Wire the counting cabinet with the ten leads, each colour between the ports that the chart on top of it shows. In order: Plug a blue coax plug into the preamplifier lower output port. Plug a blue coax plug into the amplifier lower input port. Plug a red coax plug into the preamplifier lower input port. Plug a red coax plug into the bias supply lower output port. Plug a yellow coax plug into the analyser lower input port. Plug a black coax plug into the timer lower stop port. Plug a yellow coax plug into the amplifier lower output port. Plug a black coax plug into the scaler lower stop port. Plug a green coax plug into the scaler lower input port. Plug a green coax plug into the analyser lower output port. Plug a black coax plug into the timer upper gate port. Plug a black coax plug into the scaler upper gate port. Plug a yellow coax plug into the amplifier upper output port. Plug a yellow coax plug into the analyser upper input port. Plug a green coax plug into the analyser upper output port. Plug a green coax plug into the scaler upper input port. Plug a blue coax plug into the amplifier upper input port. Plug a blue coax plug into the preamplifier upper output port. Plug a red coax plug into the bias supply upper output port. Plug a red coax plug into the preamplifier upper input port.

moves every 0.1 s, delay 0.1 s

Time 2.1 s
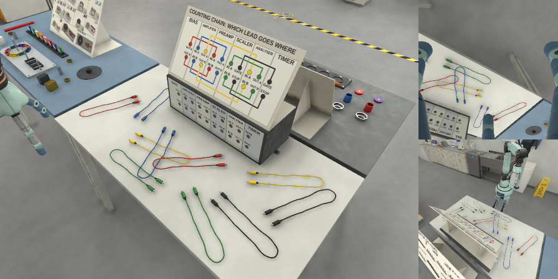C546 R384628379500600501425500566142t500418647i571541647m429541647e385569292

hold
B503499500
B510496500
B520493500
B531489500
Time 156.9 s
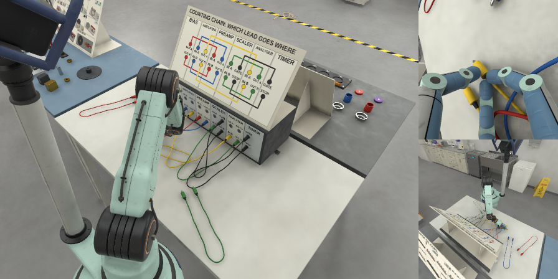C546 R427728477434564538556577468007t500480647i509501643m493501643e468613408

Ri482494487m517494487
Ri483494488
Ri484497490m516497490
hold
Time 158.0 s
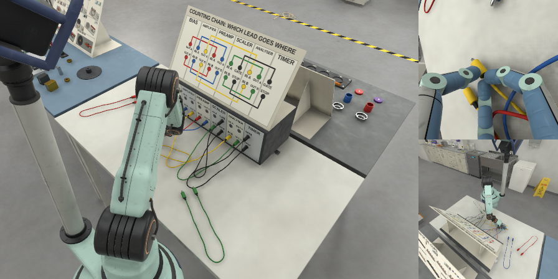C546 R427728477434564538556577468007t500480647i508498641m494497641e468613408

hold
Ri481497488
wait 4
R499497499
R498493497
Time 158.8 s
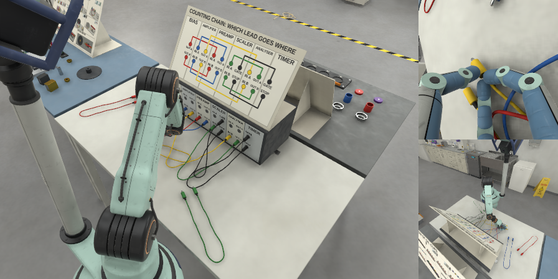C546 R427728477434564538556577468008t500479647i508497641m494497640e467612407

R494490492
R488489487
R482488480
R477488473
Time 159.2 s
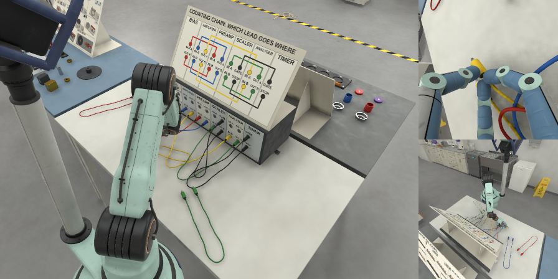C546 R422723471434564539556577468008t500479647i508497641m494497640e465607404

R472487467
R473484467
R484475480499502500500
R499468497497505499500
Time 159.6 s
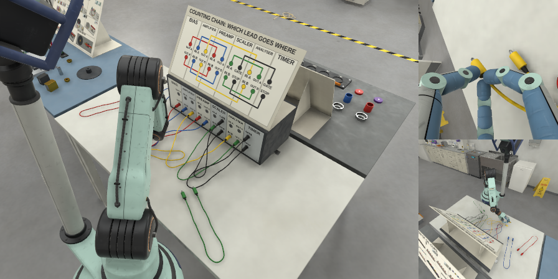C546 R412715459435565539556576467008t500479647i508497641m494497640e459597396

R516468512494514498500
R527475521491524496500
R533482524490529496500
R534486524491530496500
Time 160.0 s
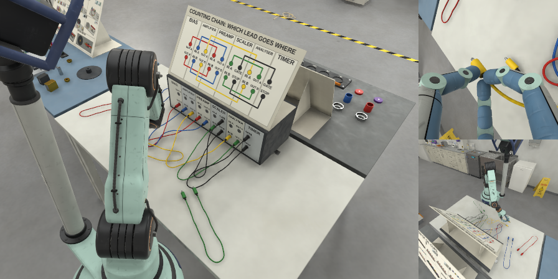C546 R422704466451572549545569443008t500479647i508497641m494497640e459587386

R535489524493531496500
R533490522495530496500
R532492519496529496500
R531493517497528496500
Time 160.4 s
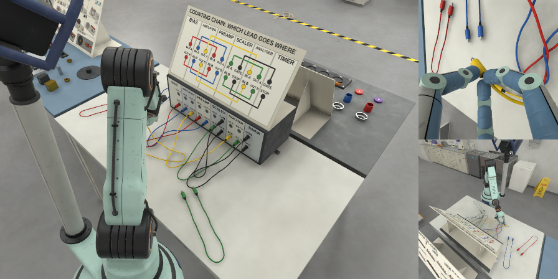C546 R438700476479579558518561423008t500479647i508497641m494497640e458585382

R529494515498526497500
R529494515499526497500
R531495515501528497500
R531496514502529496500
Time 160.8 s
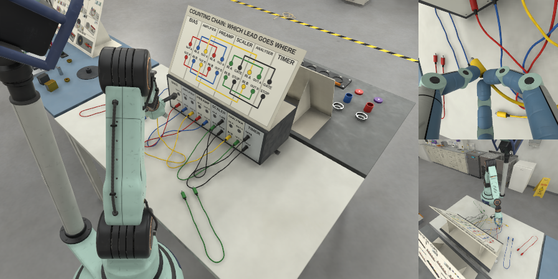C546 R452698482506580560488560421008t500479647i508497641m494497640e457586383

R532497513503530496500
R533499512505531496500
R531501512506528496500
R528504512505524496500
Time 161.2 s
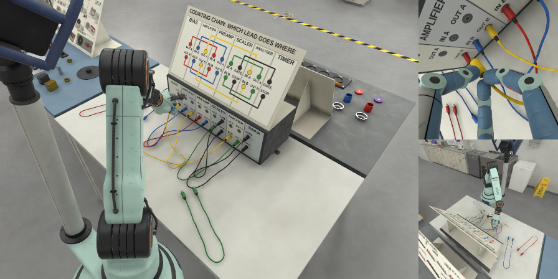C546 R466697487535575555459566437008t500479647i508497641m494497640e455590389

R521507511504515497500
R514508510502507497500
R507505506
hold
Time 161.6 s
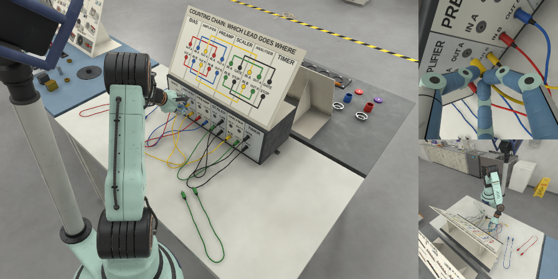C546 R473699491545572552453569445008t500479647i508497641m494497640e455595394

R500500500501500500500
hold
hold
hold
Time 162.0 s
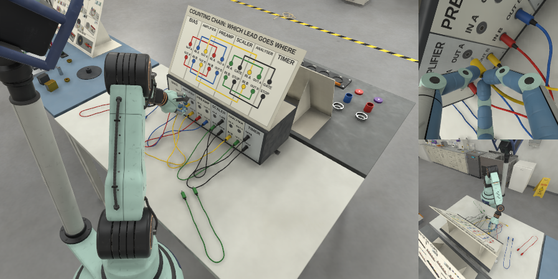C546 R473699491545572553453569446008t500479647i508497641m494497640e455595394

R501502501502501497500
R502504503505501495500
R502504505
R502502505
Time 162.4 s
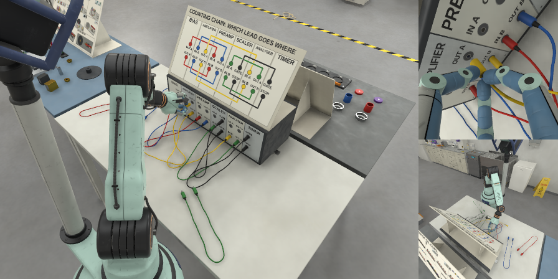C546 R474700492549568555456574449008t500479647i508497641m494497640e454596396

R503501505
R503501504
R504500504
R505499505
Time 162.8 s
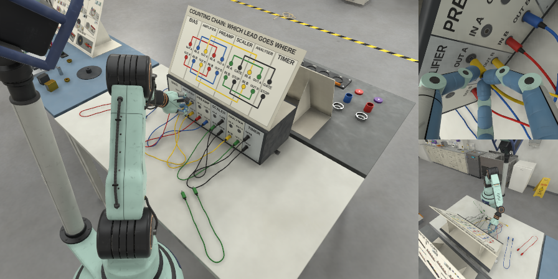C546 R475701494549568555455574449008t500479647i508497641m494497640e454597397

R506499506
R506499507
R507499508
R507500508
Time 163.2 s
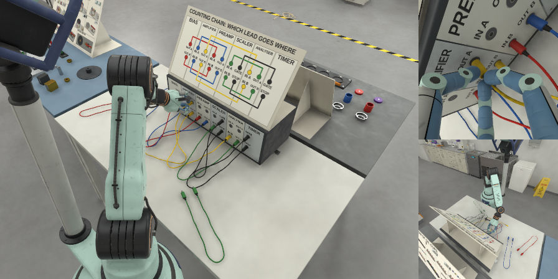C546 R477700495549568555455574449007t500480647i507499641m493499641e455598398

R506500506501500499500
R504499504i481493487m518493486
R501500501
R499500498
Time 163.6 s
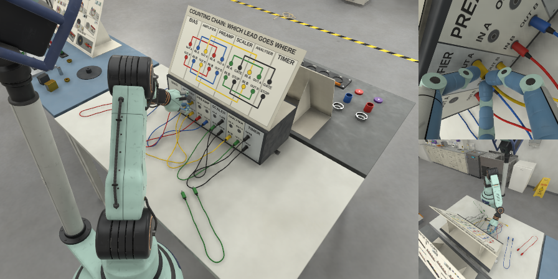C546 R477700495549567555456574449007t500480647i507500641m493499641e455598398

R497500497
R496500496
hold
hold
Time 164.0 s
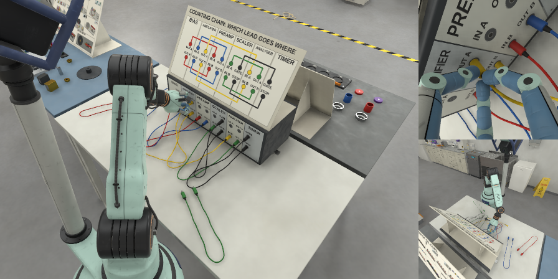C546 R476701495549567556456574450009t500479647i507496640m493496640e455598398

hold
Rt500499499i517515507m485518507
Rt500498499i520518508m482521508
Ri523520507m479522508
Rt500499500i508509503m491508503
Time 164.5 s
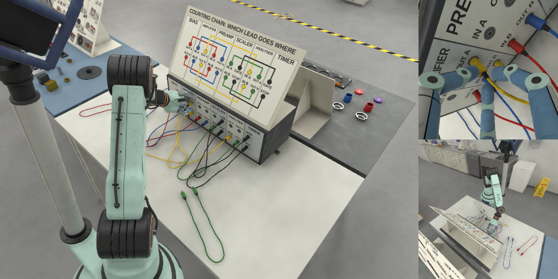C546 R476700494549567556456574450033t500477646i523511647m479514647e454598397

R498495498i498501500m501499500
R495486495499499501500i494497499m505495499
R488481490497493502500
R481483486494484504500
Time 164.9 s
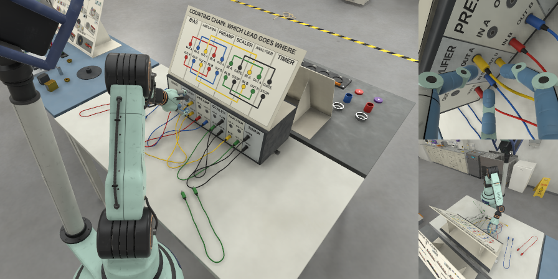C546 R473696492546569556457573446032t500477646i521512647m479513647e454594393

R475491484491477506500
R473501485491472507500
R474508486493471506500
R476511486495473505500
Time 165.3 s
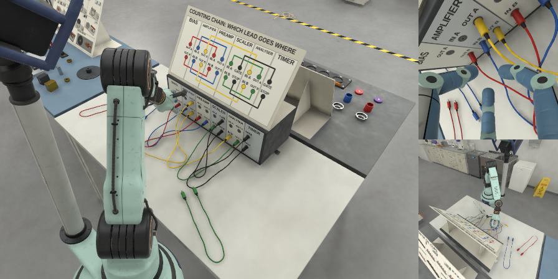C546 R461695486517578560477562425031t500477646i520512647m480512647e458587385

R478512487498475505500
R479513487499476505500
R480514485500477505500
R479514484502477504500
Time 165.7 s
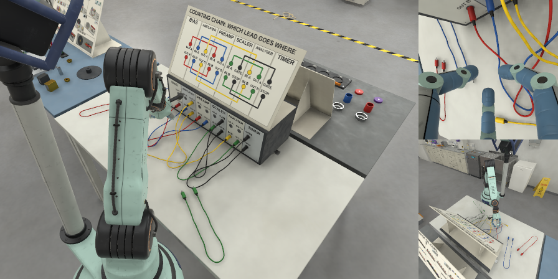C546 R451700480491580560501560420031t500477646i520512647m480512647e461586383

R477516482505476504500
R474518479507474504500
R470521476510472504500
R469522474513471505500
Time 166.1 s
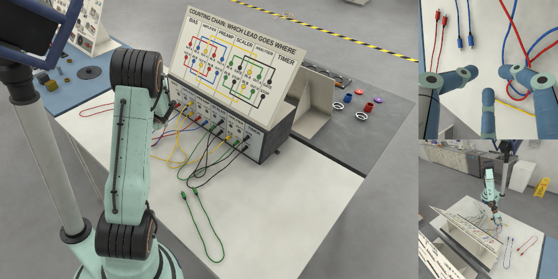C546 R439707471464572559527568432031t500477646i520512647m480512647e463589387

R471524474514474504500
R476524476513479503500
R482522482510485503500
R491518490506492502500
